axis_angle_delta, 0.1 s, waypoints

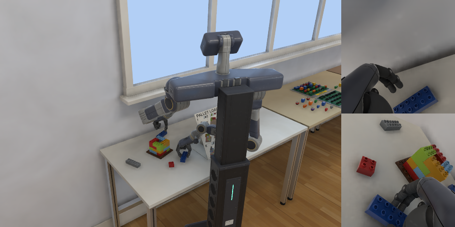R 299 99 802, 0 0 -100, 48 88 0, 27, tips 15 24 124, 24 66 125, 6 66 126, -10 41 65, -21 39 59. L 599 169 843, -1 0 -100, -77 -64 1, 52, tips 15 -13 125, 24 -80 125, 6 -80 125, -10 -40 66, -21 -39 60. Base. Camera -1215 610 1917, 86 -24 -46, -28 -96 -1

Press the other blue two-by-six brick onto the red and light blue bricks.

right position: 0.0 0.1 0.0; gripper: 1.1; thumb: 0.3 3.4 -1.3; index: -0.2 -1.6 -0.5; middle: -0.1 -1.7 -0.8; ring: 0.0 0.0 -0.4; little: 0.1 0.0 -0.4
left position: 0.4 -0.2 -1.0; rotation: -0.34 -0.93 -0.13 0.6; gripper: 5.3; thumb: 0.0 0.0 0.0; index: 0.0 0.0 0.0; middle: 0.0 0.0 0.0; little: 0.1 0.0 0.0
base: 0.1 0.0 -0.1
